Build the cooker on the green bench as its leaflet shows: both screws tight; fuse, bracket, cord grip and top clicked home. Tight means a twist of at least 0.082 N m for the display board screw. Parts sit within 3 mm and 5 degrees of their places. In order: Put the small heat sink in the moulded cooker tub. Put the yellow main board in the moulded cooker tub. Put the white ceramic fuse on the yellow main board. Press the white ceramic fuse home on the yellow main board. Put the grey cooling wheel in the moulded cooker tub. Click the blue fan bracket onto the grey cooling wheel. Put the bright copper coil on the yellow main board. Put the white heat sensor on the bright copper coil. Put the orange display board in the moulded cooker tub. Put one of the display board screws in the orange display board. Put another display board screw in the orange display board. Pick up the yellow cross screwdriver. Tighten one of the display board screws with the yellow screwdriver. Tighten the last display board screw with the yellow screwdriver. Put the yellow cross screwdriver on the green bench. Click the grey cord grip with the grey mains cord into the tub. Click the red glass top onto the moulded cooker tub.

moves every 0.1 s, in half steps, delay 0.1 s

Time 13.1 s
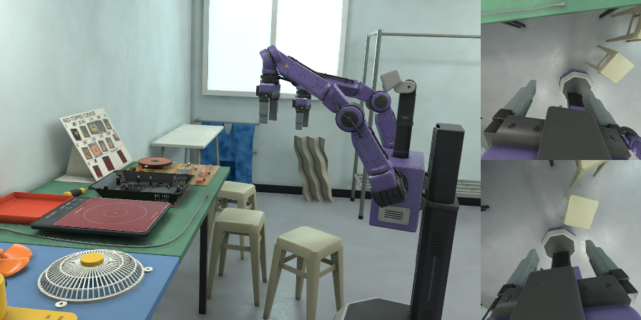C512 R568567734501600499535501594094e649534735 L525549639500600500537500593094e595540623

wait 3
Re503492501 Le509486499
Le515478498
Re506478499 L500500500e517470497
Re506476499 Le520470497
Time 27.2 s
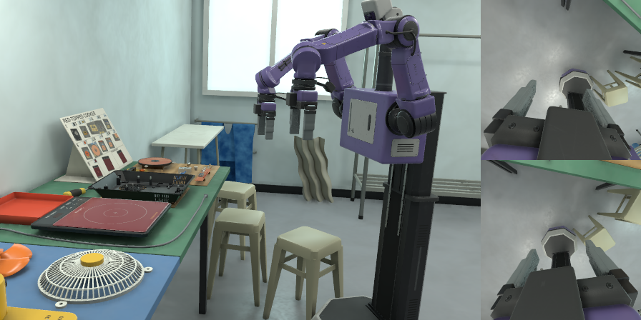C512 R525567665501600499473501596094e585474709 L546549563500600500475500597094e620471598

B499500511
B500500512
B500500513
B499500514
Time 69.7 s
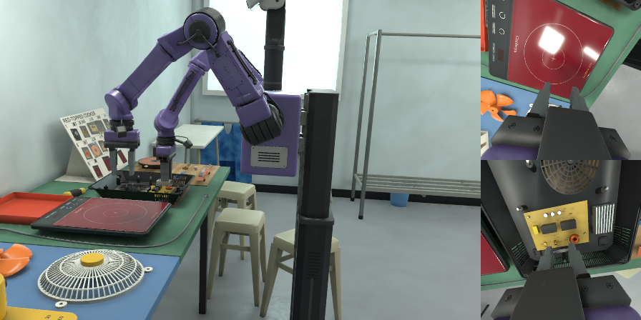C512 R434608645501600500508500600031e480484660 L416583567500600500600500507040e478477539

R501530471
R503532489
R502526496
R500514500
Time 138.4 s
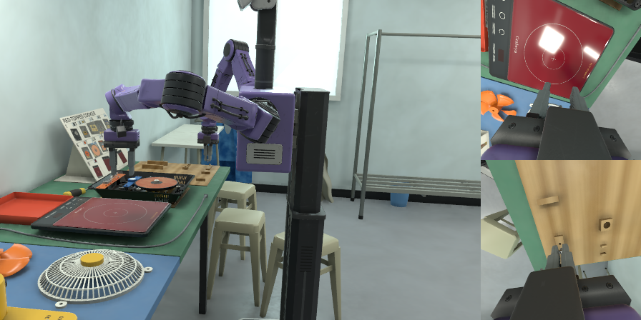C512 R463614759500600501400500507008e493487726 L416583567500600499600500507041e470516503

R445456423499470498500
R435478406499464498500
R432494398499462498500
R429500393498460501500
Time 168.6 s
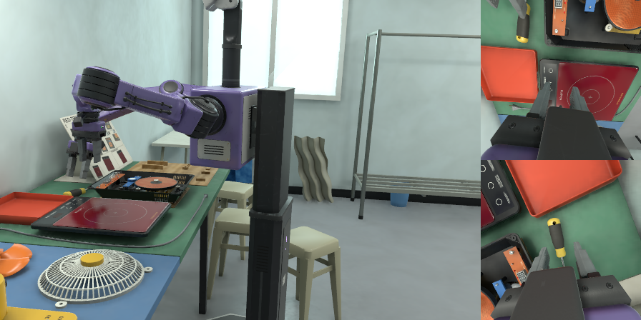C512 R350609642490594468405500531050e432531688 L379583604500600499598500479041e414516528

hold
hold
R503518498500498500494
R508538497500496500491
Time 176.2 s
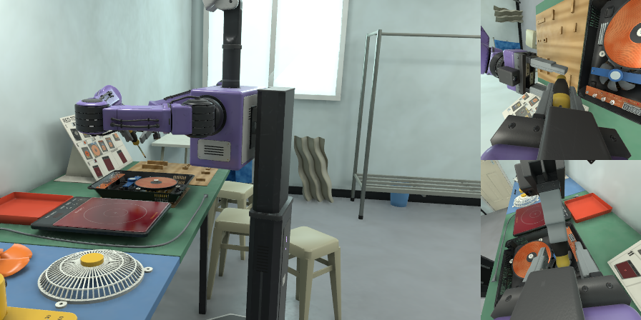C512 R396577676477547415403499526054e484529754 L396572675519571568480570432029e399538555

hold
R505488520
R511476545
R520464570
R523460582502498499500 L500498500
R515468582506498499500 L494494501489496502500
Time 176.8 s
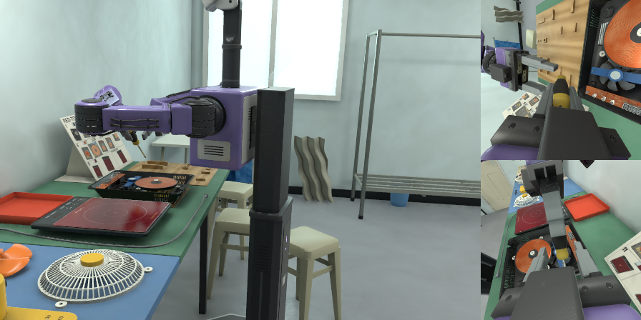C512 R397574683477547415403499526054e489529756 L396572675519571568480571432029e399538555

R502482576511496498500 L487490501479492504500
R483510560518492496500 L477486505463488504500
R467536549526488493500 L468482506452486506500
R456554535532488494500 L464478506443482507500
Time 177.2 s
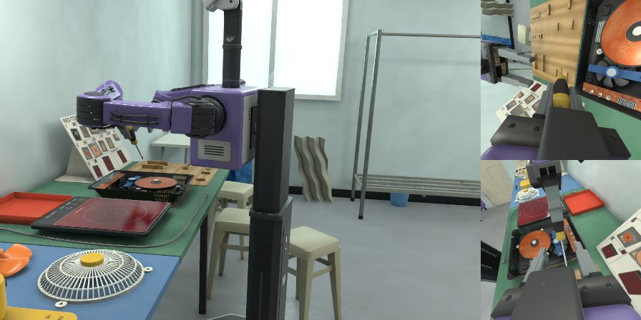C512 R399570697479552418403499524054e493528756 L394571675515579560482562424029e399532559

R450562526534488493500 L462474503441482508500e520422605
R450562522535488495500 L465472500442480510500e529432611
R449560520533488496500 L467472499444482509500e537446613
R452560518532488494500 L472478501449484508500e542460610
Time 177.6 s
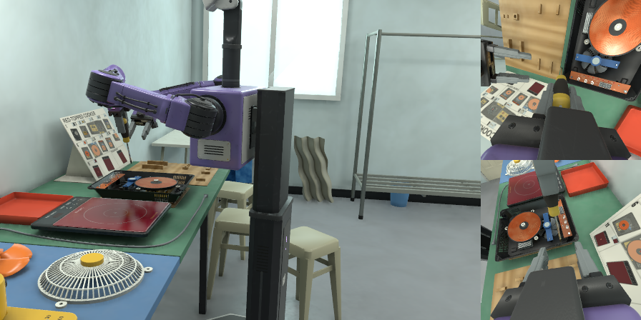C512 R391579702487566426401499517054e479524752 L388568676508594534488534407029e402518578

R457554517530490495500 L476486503458486507500e540480600
R467542516524492497500 L485510502471490506500
R477526509516496499500 L491528501
R489514505 L497534499494498501500
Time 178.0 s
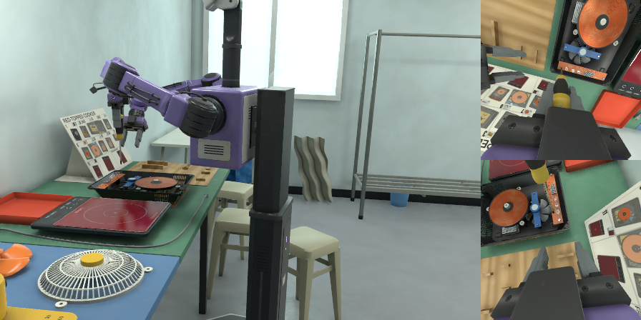C512 R383589706495579439400500509054e467524746 L383565676501600505497505400029e409513595

R496506500 L499526498
L500514500
hold
hold
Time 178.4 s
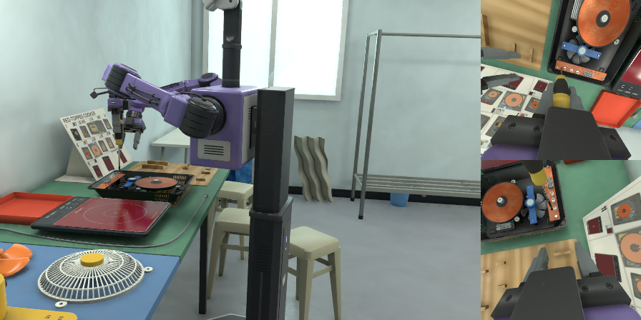C512 R381592707495582443400500508054e465524744 L382570676500600500499500400029e409515597

hold
hold
hold
L499500503500474500500
L497500507500444500500
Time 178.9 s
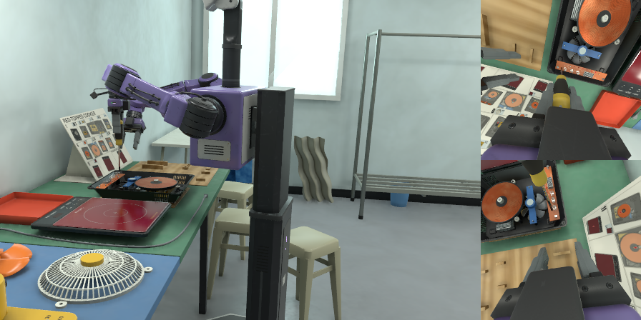C512 R381592707495582443400500508054e465524745 L382570676500600500499500400029e409515597

L495502510500412500500
L493502511500394500500e515488521
L493502511500392500500e515490521
L492502510501400502500e513492520
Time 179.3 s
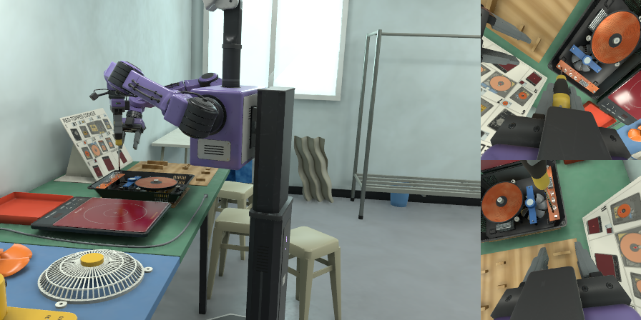C512 R381592707495582443400500508054e465524745 L381571678500600500544500410029e412513600

L494500506499408503500
L499500503500410500500
L500498500500400500500
L502498499500388500500
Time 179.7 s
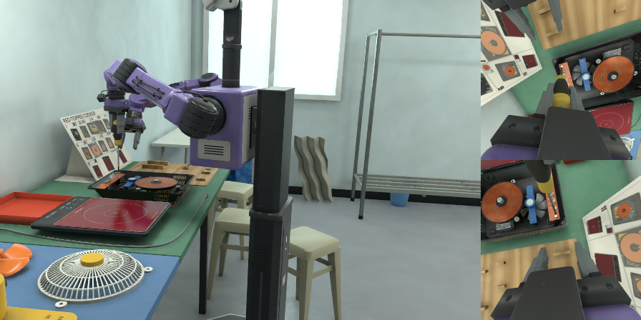C512 R381592707495582443400500508054e465524745 L379571680500600500588500452029e414511603

L501498497500390500500
L501498497500398500500e511486507
L500498500500408500500
L502498499500410500500
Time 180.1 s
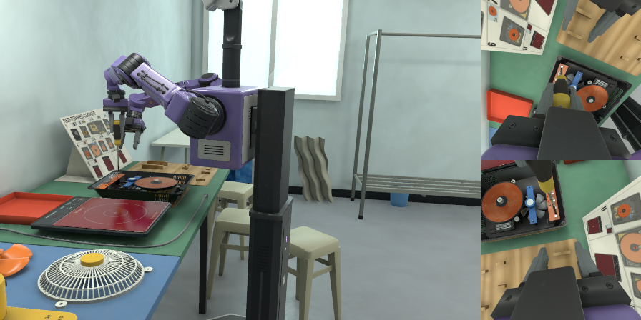C512 R381592707495582443400500508054e465524745 L379571680500600500599500517029e417507604

L502498499500400500500
L502500499500388500500
L503500501500388500500
L502498499500398500500e514488508
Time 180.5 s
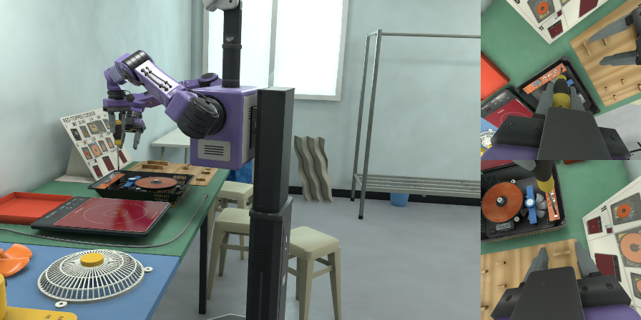C512 R381592707495582443400500508054e465524744 L379571679500600500570500572029e420505606

L502498499500408500500
L501498497500410500500e502496499
L502500499500402500500e499500498
L502500499500392500500e499498498
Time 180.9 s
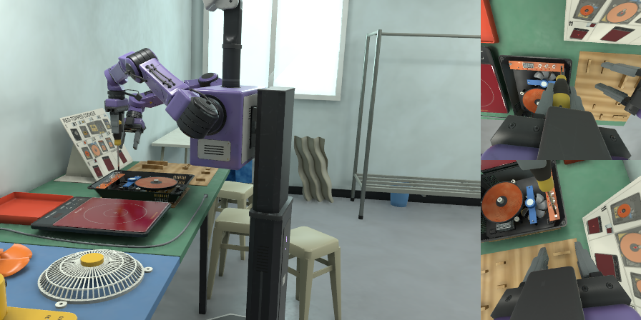C512 R381592707495582443400500508054e465524745 L379571678500600499515501599029e422503608

L503502501500396500500e500500500
L503500501501408502500e500498500
L503502501501432502500
L500500500500454500500
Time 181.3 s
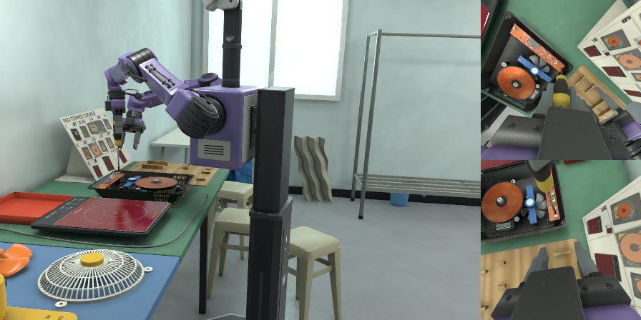C512 R381592707495582443400500508054e465524745 L379571678500600500454501589029e422503607

L500500500500476500500
hold
hold
L502500499500500500500
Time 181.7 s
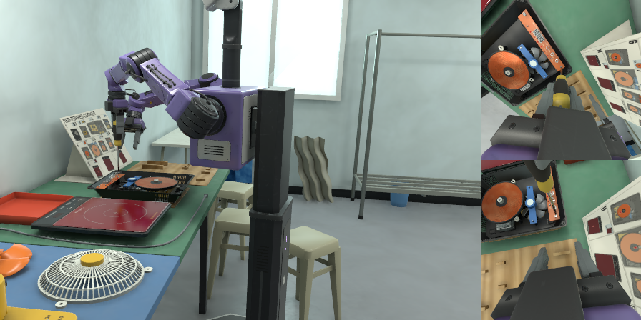C512 R381592707495582443400500508054e465524745 L380571678500600500436500577029e423503608

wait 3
L503502501
L504506502e493504497
L506512501500498500500e490506495
L503514501e487508494
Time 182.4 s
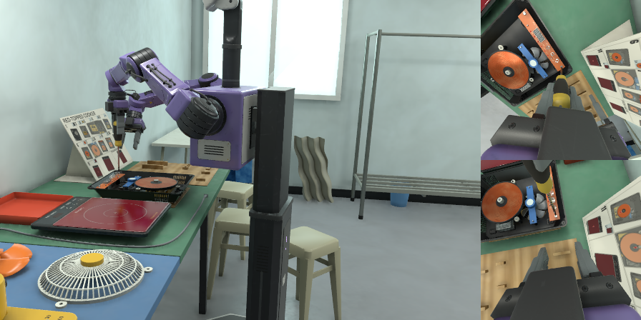C512 R381592707495582443400500508054e465524745 L380572678500600500436500577029e423503608

hold
hold
hold
L502502499501550497500
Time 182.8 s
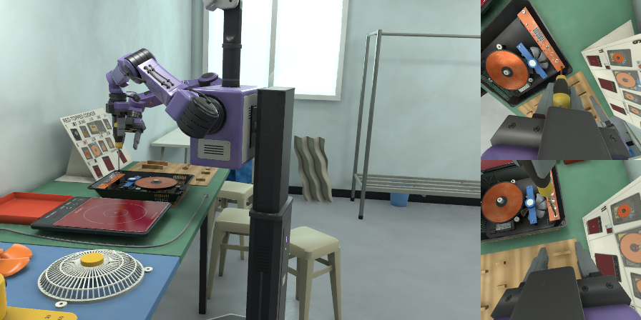C512 R381592707495582443400500508054e465523745 L380574678500600500435500576029e421504607

L501502497501598497500
L501502497501632497500e474522481
L500502496501640497500
L498502497499642498500
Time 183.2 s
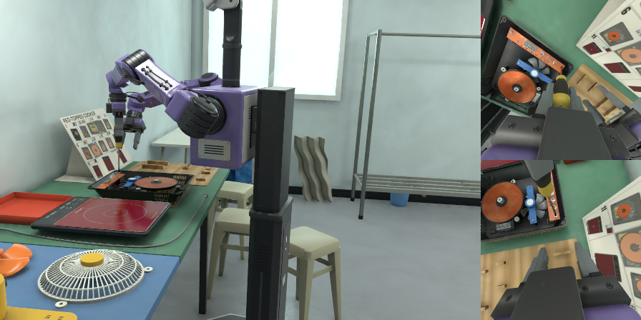C512 R381592707495582443400500508054e465524745 L380574678499600500477500597029e419505605

L496504498499640498500e474530485
L497504499499640498500
L496502498499640498500
L497502499499640498500e479532489
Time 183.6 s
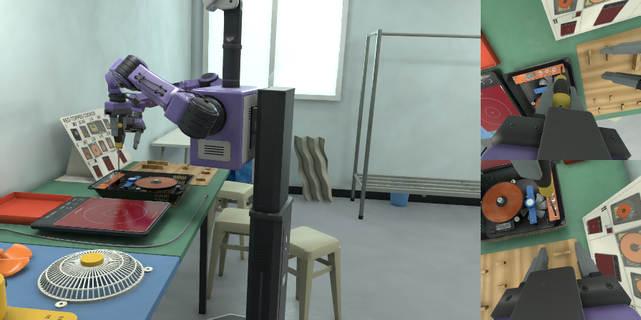C512 R381592707495582443400500508054e465524745 L379574679499600500561501579029e415510602

L497502499499640498500
L497502499499640498500
L498504501499640498500e486536497
L498504501500640500500
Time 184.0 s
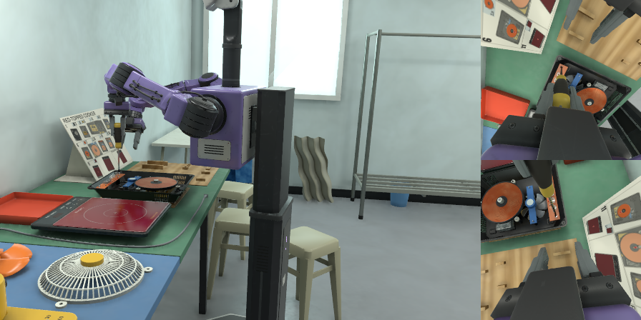C512 R381592707495582443400500508054e465523745 L379574680500600500600500503029e411515601

L498504501500640500500
L498504501501640497500e490534499
L499502503499640498500
L500502504500640500500e493536504
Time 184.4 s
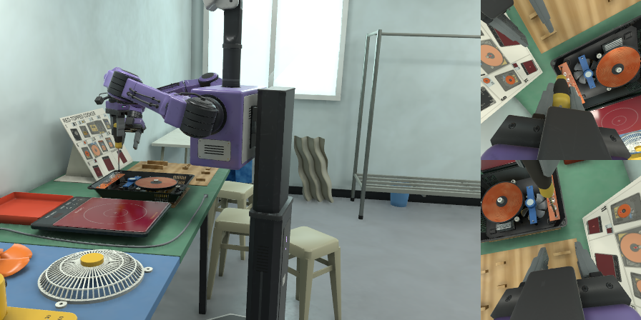C512 R381592707495582443400500508054e465524745 L380574680500600500566500425029e409521601

L502502503500640500500
L504502502502640499500
L503502501502640499500e493532500
L506502501502640499500
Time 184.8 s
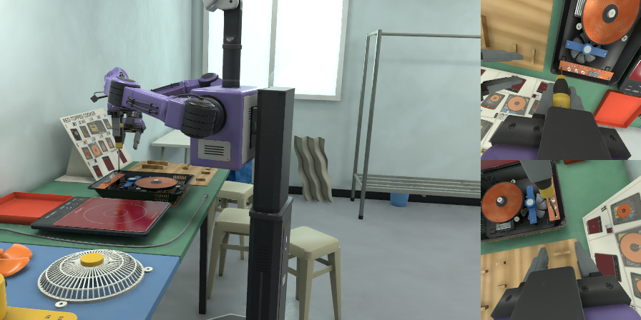C512 R381592707495582443400500508054e465524745 L381574680500600500484500401029e409526601

L506502501501640497500
L504502500501640497500e498532504
L504502500501632497500
L502502499501592497500
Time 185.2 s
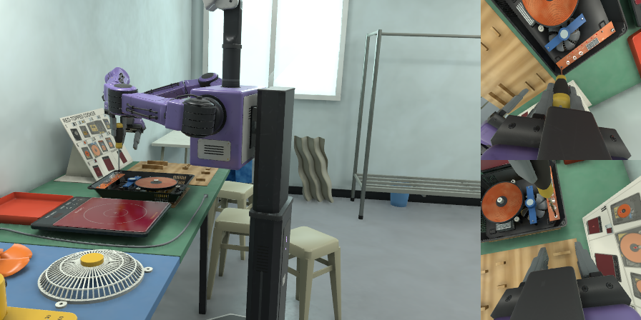C512 R381592707495582443400500508054e465524745 L381574679500600500414499449029e408531601

L502502499
hold
L503502501500502500500
hold
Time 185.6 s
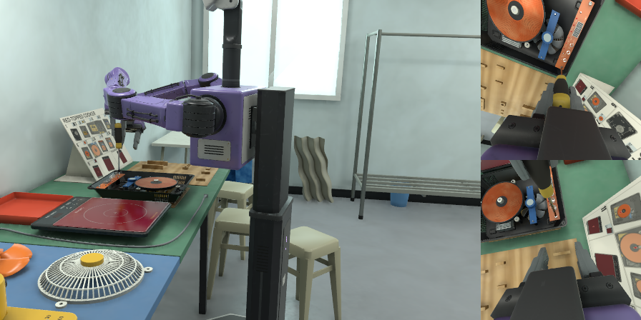C512 R381592707495582443400500508054e465524745 L381574678500600500401500487029e408534602

hold
L500496500
L500490500501492497500
L500488500501450497500e502490503
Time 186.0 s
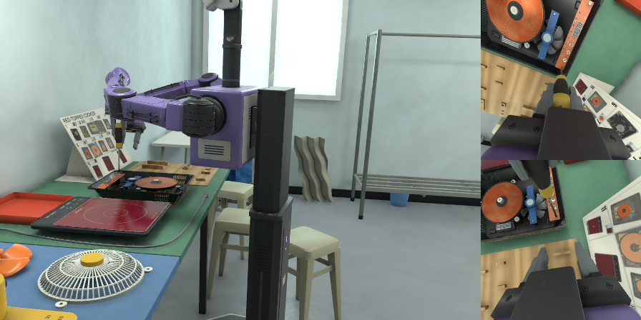C512 R381592707495582443400500508054e465524745 L381574679499600500401499488029e408533602

L500490500500404500500
L498494501500372500500
L496496500500362500500e502472496
L496498500500360500500
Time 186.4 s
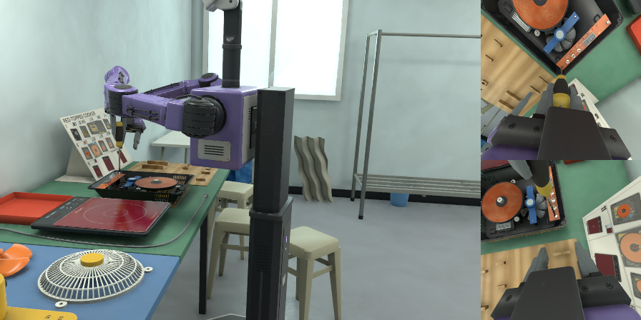C512 R381592707495582443400500508054e465524745 L381573679500600500418500443029e408530602

L497500499498360501500
L499500498498362501500e507470496
L498498497500362500500
L498498497500360500500e505476497
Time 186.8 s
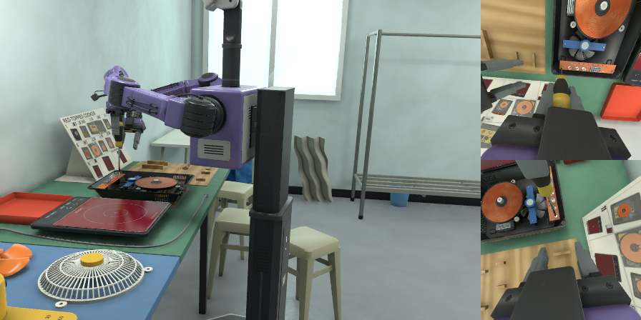C512 R381592707495582443400500508054e465524745 L381573680500600500491500400029e409525602

L497498495500360500500
L500500496500360500500
L501498494500360500500e507470496
L502498496500360500500
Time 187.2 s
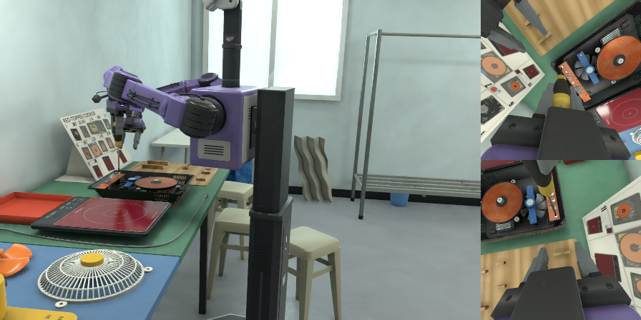C512 R381592707495582443400500508054e465524745 L380573680500600500571500430029e410519601

L502498496500360500500
L503500498500360500500e513472506
L503500498500360500500
L504500500500360500500
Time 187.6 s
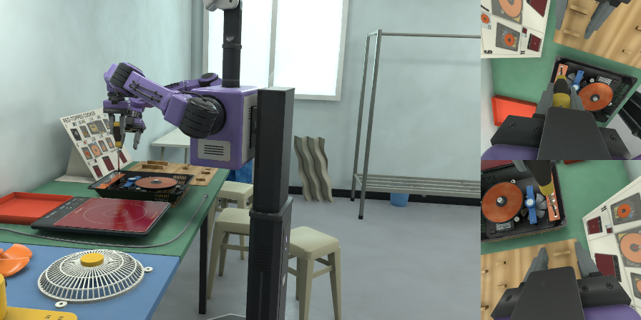C512 R381592707495582443400500508054e465524745 L379573680500600500600500499029e412514601

L504498500500360500500e517472508
L504496500500360500500
L504496500500360500500
L504498500500360500500
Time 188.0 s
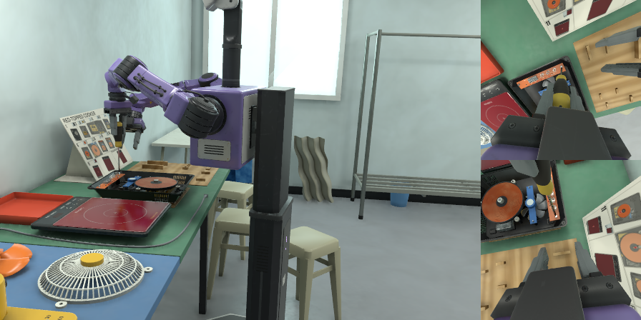C512 R381592707495582443400500508054e465523745 L379573679500600499555501583029e415509603

L503498501500360500500e523480514
L501500502500362500500
L501502502500370500500
L501508502501410502500
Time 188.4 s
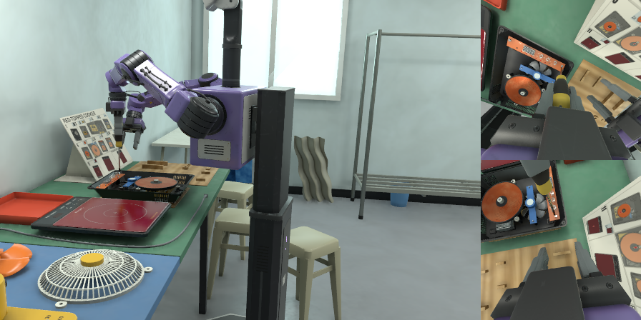C512 R381592707495582443400500508054e465524745 L380573678500600499471501596029e420505605

L500510500501464502500
L501510497500536500500
L500510496500594500500e476516484
L498510497499628498500e471524480
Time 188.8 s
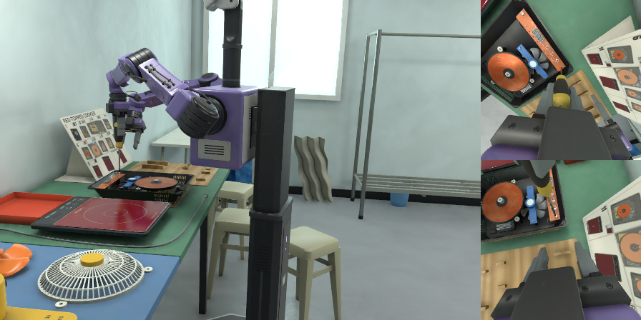C512 R381592707495582443400500508054e465524745 L381573678500600500443500582029e422503607

L496510498499640498500e469528479
L496510498499642498500e471528483
L496510498499644498500e473530484
L496510498499644498500e474532485
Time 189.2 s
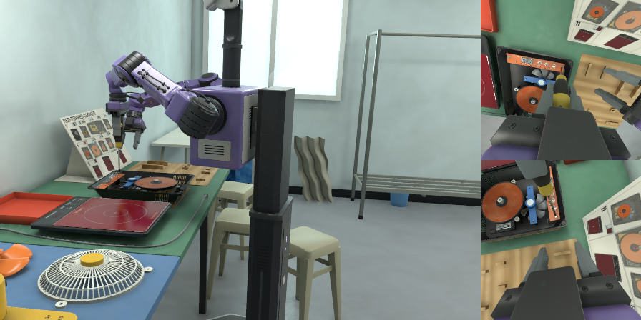C512 R381592707495582443400500508054e465524745 L380573678499600500509501600029e417507603

L494510499501644497500e475534487
L496508500501642497500e476536491
L496508500501642497500e479536492
L498508504499642498500e483536496
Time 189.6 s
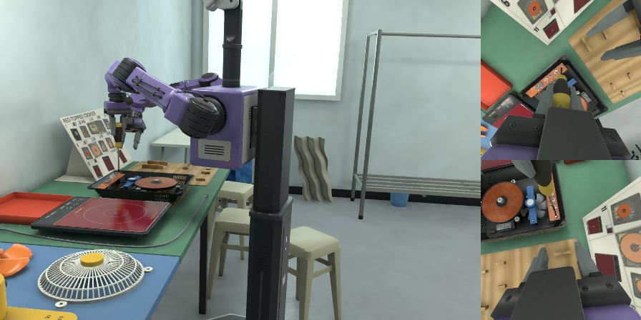C512 R381592707495582443400500508054e465524745 L379573679499600500589501546029e413512601

L498508504499644498500e485538498
L498508504499644498500e486540500
L499510503501644497500
L499510503501642497500
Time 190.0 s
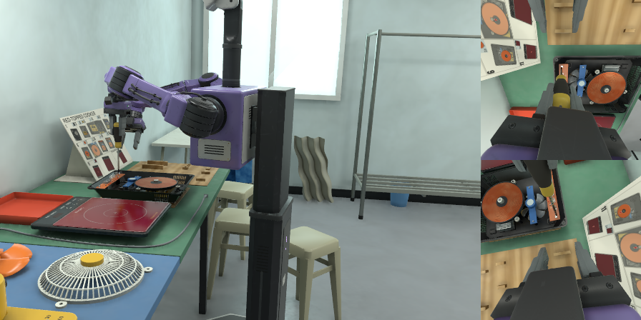C512 R381592707495582443400500508054e465524745 L380573680498600499592501461029e410518601

L499510503501642497500
L502510503498642497500e493538504
L502510503498644497500e493540504
L502506503500644500500e492538503
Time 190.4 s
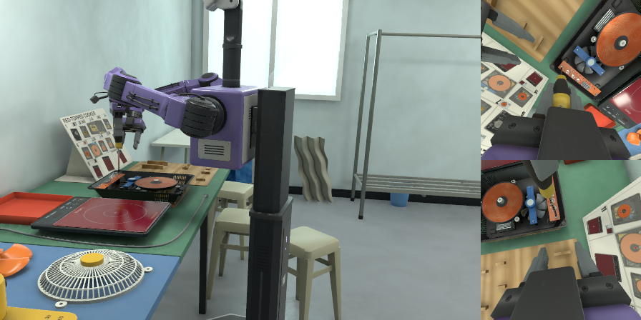C512 R381592707495582443400500508054e465524745 L381574680499600500529500404029e409523601

L501504502501642497500
L503504501501642497500
L503504501501642497500e496532498
L504504500501642497500
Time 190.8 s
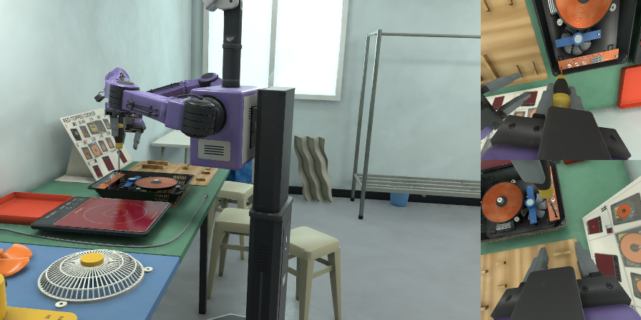C512 R381592707495582443400500508054e465524745 L381574679499600499444499417029e408528602

L503504498501632497500e496536500
L503504498501592497500
L502504499501546497500
hold
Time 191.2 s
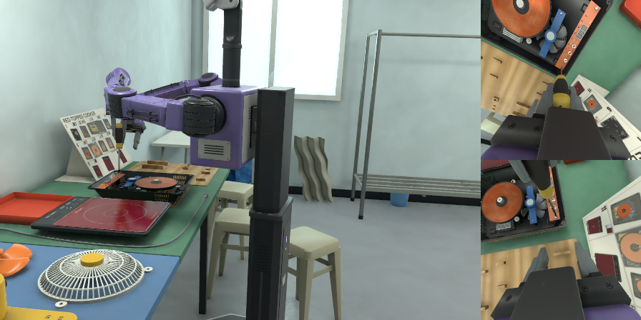C512 R381592707495582443400500508054e465524745 L381574679499600499402499482029e408533602

hold
hold
L502498499
L500492500501492497500
L500490500501452497500
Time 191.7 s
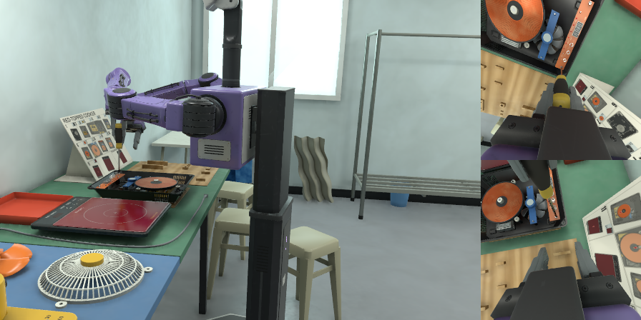C512 R381592707495582443400500508054e465524745 L381574679499600500401499488029e408534602

L500490500502406499500e501476502
L497492499500374500500e503470498
L496496500500362500500e504472500
L494498499500360500500
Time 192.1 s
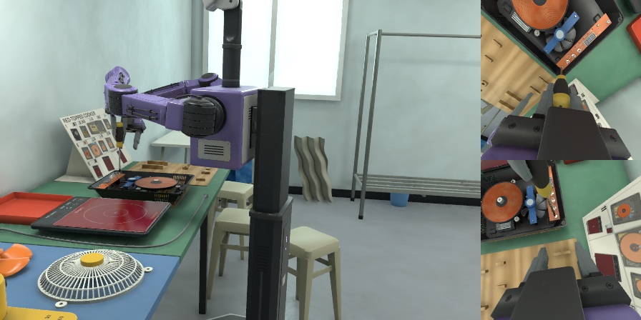C512 R381592707495582443400500508054e465524745 L382573679500600500417500444029e408530602

L496500498501360502500e501472497
L497498495501360502500
L498498497500360500500
L498498497500360500500e507472500
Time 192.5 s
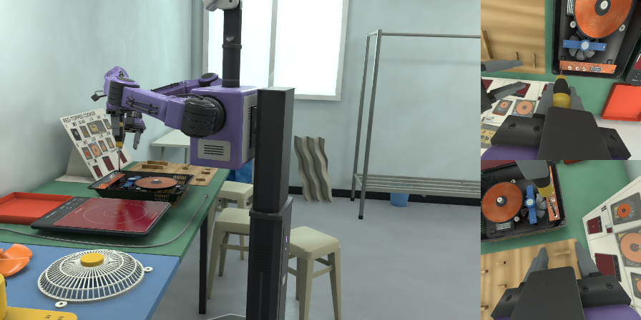C512 R381592707495582443400500508054e465524745 L381573680500600500491500400029e408525601

L501500497500360500500
L501500497500360500500
L501498497500360500500e508474502
L502498496500360500500
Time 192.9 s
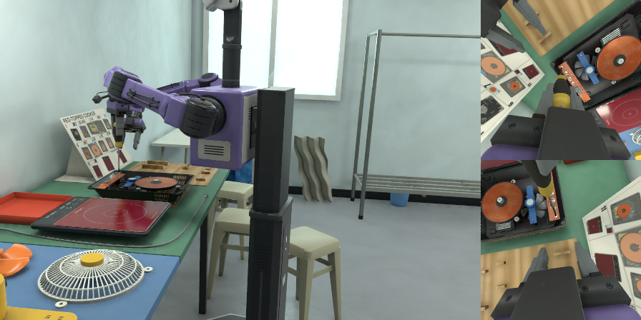C512 R381592707495582443400500508054e465524745 L380573680499600500571500430029e410519601

L502498496500360500500
L502500496500360500500
L502498496500360500500e515472505
L503498498500360500500
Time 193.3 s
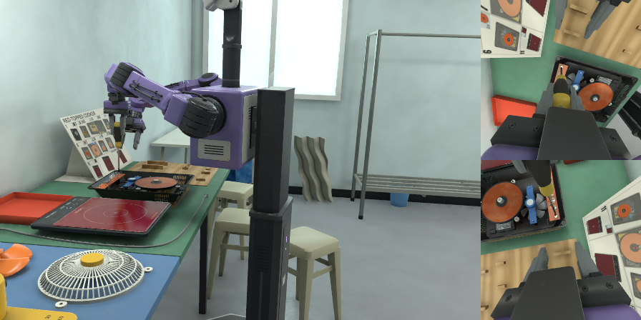C512 R381592707495582443400500508054e465524745 L379573680499600500599501510029e412513601

L504498500502360499500
L503498501500362500500e520476509
L503498501500362500500
L504500502500360500500
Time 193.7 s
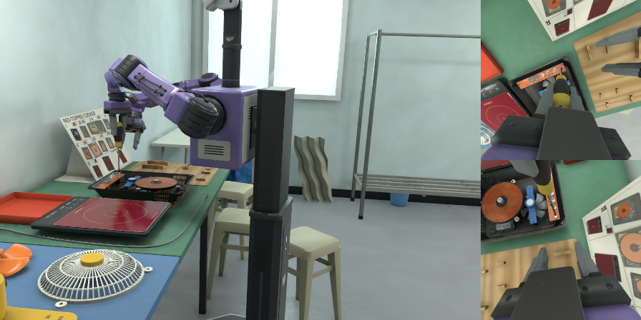C512 R381592707495582443400500508054e465524745 L379573679500600500555500583029e416508603

L503498501500360500500
L504500502500360500500e524480516
L501500502500368500500
L501508502501408502500
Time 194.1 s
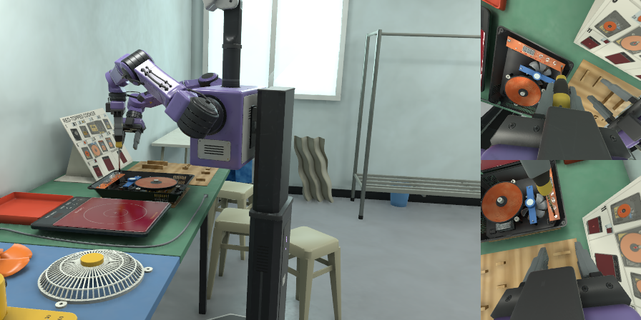C512 R381592707495582443400500508054e465524745 L380573678501600500471501596029e420504606

L500510500501464502500
L501510497500538500500
L499510498500594500500e479518485
L496510498499628498500e472524482
